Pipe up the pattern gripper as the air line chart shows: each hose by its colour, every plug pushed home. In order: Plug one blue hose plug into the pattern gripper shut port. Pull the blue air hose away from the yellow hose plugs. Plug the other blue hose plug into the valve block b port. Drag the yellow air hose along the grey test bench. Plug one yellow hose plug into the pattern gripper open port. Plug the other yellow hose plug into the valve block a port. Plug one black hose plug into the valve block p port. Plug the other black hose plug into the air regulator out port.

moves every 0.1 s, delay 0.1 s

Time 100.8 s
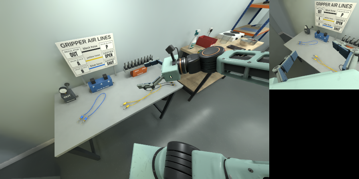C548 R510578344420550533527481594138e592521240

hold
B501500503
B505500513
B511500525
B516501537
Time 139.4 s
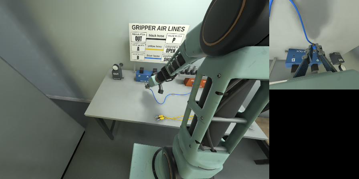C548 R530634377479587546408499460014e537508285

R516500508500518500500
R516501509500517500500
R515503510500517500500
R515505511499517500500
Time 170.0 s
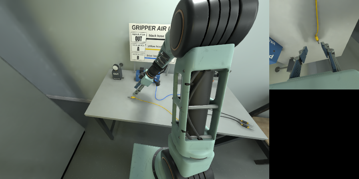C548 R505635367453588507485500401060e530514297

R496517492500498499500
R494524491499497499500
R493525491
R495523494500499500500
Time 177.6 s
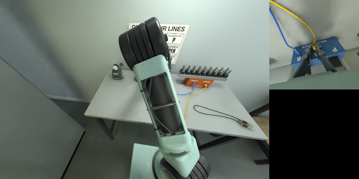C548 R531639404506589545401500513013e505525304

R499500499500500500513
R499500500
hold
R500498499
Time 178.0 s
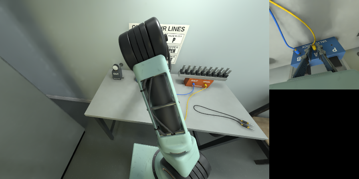C548 R531639404506589545401500513027e505525304

R500491493
R499482485500500500533
R503473475500502500500
R510470468499505500500e497481464
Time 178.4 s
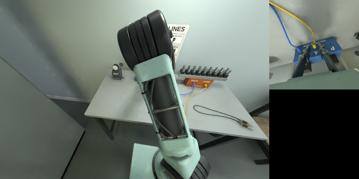C548 R531631398507589546401500514044e506519296

R523477467499510500500e496485469
R536488469499515500500e498490478
R545496471499518500500e498495486
R548499472500519500500e496499492
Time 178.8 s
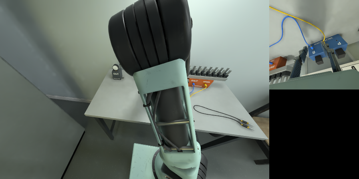C548 R545624384515589544406500533060e506514285

R549500473500520499500e495500497
R549501473499520499500e495502501
R548501473499519499500e494504504
R547500473500519499500e494505506
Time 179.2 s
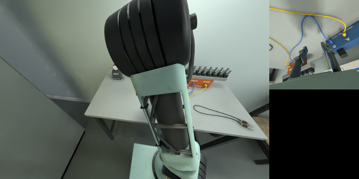C548 R566624372527588538419499559060e505514284

R547500473500519499500e495506509
R548500474499519500500e497507513
R548500474499519500500
R548500473500519499500
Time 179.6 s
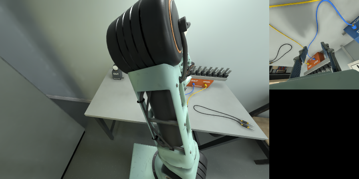C548 R587623360537588529439499579060e505516289

R548500472500519499500
R548499473500519499500
R548499474500519499500
R547500473499519499500
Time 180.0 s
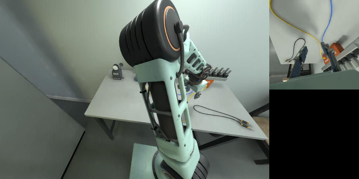C548 R607623348544588518464499593060e509519298

R547499473499519499500e513516530
R547499473500519499500e517516530
R548499472500519499500e522516529
R547500473500519500500e526517528
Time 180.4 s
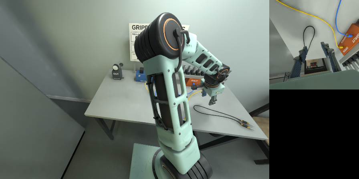C548 R628623335548588504492500600060e517526311

R546500473500519499500e529519528
R547500473500518499500e532520526
R546502473500518499500
R546506473500518499500
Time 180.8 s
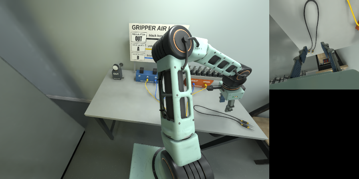C548 R648623323547588490521500598060e532534322

R546509473500518499500
R546512473500518500500
R542515475500517500500
R538516477500515499500
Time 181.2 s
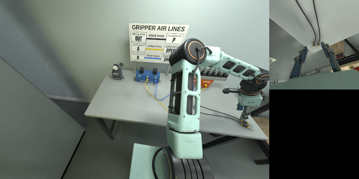C548 R667628312543588477546500589060e552546329

R530514483500512499500e532526507
R520510489500507499500
R509505495500503499500
R502501498
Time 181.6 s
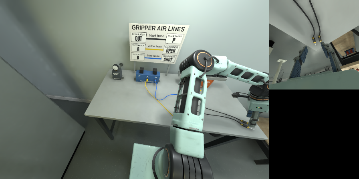C548 R677633306540587472557500582060e563554331

hold
hold
R503508499500500499464
R505517498
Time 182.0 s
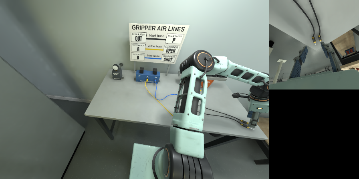C548 R677634306541587472557500582060e563555331

R506524497500499500500
R506524496
R504521497
R502516499
